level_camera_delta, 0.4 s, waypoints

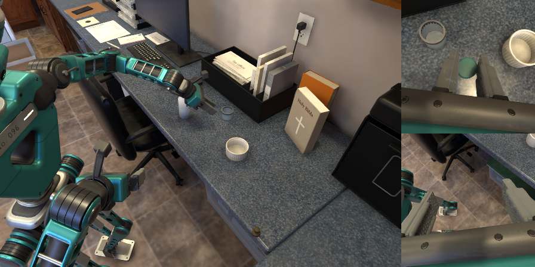R -198 533 377, 4 65 76, 100 -3 -3, 94. L 42 711 828, 70 71 7, 9 0 -100, 28. Camera 837, -1 72 69, 100 1 0

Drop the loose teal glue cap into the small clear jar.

R500500500 L557512567500492497472
